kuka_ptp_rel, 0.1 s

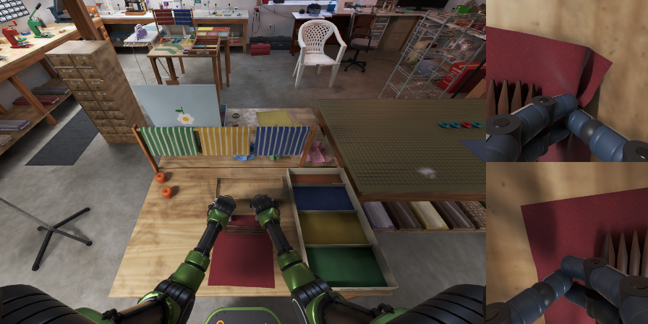R joints -19 8 80 -15 -53 -155, 552 -79 37, -3 0 -100, -100 0 3, 0, tips 0 -5 145, 12 4 147, -12 4 147. L joints -20 8 79 -16 -51 -154, 551 73 32, -3 0 -100, 100 0 -3, 0, tips 0 6 146, 12 -1 147, -12 -4 148. Torso joints 736. Base. Head 0 48. Camera 113 0 941, 67 0 -74, 0 -100 0

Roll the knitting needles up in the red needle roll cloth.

R: GRIP(0.2)
L: PTP_REL {A1 -0.02, A2 -0.04, A3 0.23, A4 0.02, A5 -0.19, A6 -0.04}
L: GRIP(0.5)
